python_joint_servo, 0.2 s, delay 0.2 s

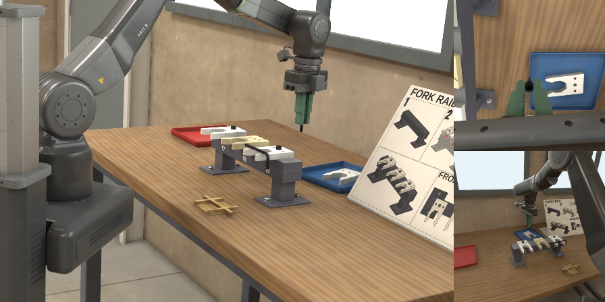R joints 35 50 59 0 72 -95, 536 -408 152, 0 0 -100, 87 -50 0, 12. Torso joints 492. Base. Camera -1254 -716 529, 93 26 -25, 28 -96 6
arm.servo_j([0.603, 0.870, 1.022, -0.002, 1.251, -1.653])
arm.gripper.move(0.012)
torso.move(0.492)
base.move(0.000, 0.000, 0.000)

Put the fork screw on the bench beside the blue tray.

arm.servo_j([0.637, 0.988, 0.843, -0.002, 1.314, -1.172])
arm.gripper.move(0.000)
